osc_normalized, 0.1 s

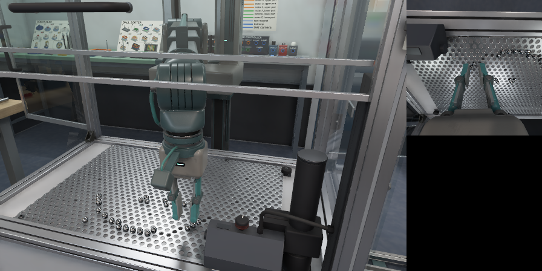R 821 261 53, 0 0 -100, 5 -100 0, 19. Camera 1221 408 382, -88 -25 -39, -27 96 0

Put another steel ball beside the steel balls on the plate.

[0.003, -0.001, -0.002, 0.000, 0.000, 0.000, 0.60]
